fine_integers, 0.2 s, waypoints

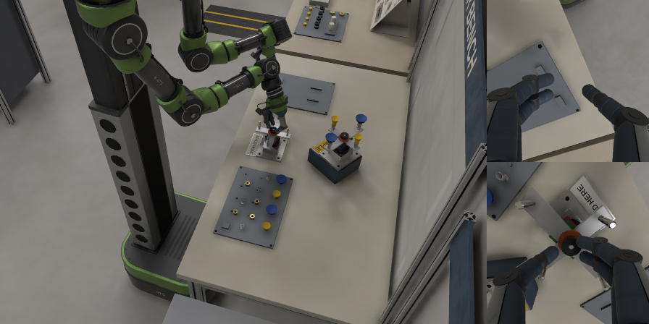R 391 174 128, -1 0 -100, -83 55 1, 24, tips 0 -20 145, 12 19 146, -12 22 147. L 245 488 120, 0 0 -100, -89 46 0, 36, tips 0 27 145, 12 -26 147, -12 -26 146. Base. Camera 709 -1020 1374, -22 61 -76, 94 35 1
39118,17360,12829,14803,-27580,-94,2399,0,-2044,14505,1151,1927,14608,-1152,2203,14705,24537,48848,12014,16257,-26871,-68,3612,0,2729,14529,1151,-2581,14679,-1152,-2604,14644,0,0,0

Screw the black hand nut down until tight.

39272,17576,12562,22927,-21399,-21,2571,0,-2144,14505,1152,2061,14630,-1152,2150,14693,24568,48868,11996,16257,-26872,-80,3569,0,2717,14529,1151,-2590,14673,-1151,-2612,14639,5,-8,3
